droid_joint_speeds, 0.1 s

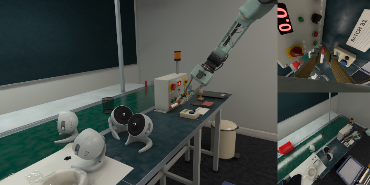R joints 37 65 70 55 52 7, 974 -437 86, 49 44 -75, -84 0 -54, 19. Torso joints 158. Base. Camera 453 666 441, 60 -76 -24, -79 -61 -5

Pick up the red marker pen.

[-0.05, 0.10, -0.20, -0.05, 0.03, 0.14, 1.00, 0.000, 0.000, 0.000, 0.00]
